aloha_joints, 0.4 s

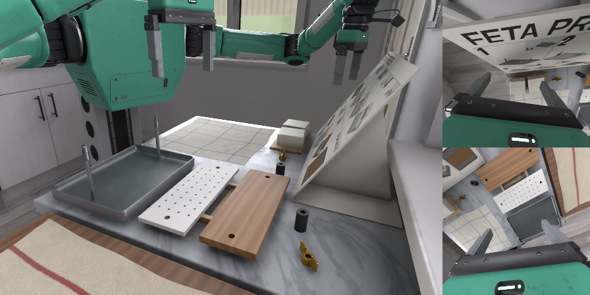R joints 90 34 -62 113 -78 115 -98, 482 -134 1027, 0 0 -100, 0 -100 0, 110. L joints 81 47 -58 92 84 -115 41, 621 327 975, 0 0 -100, 0 -100 0, 110. Torso joints 505. Base. Camera 879 -475 1089, -61 69 -39, 74 67 1
[1.405, 0.825, -1.006, 1.602, 1.459, -2.012, 0.719, 1.00, 1.575, 0.600, -1.089, 1.979, -1.366, 2.011, -1.717, 1.00, 0.505, 0.000, 0.000, 0.000]

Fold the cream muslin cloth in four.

[1.406, 0.828, -1.004, 1.610, 1.462, -2.014, 0.724, 1.00, 1.577, 0.602, -1.087, 1.985, -1.361, 2.012, -1.711, 1.00, 0.505, -0.007, -0.007, 0.026]
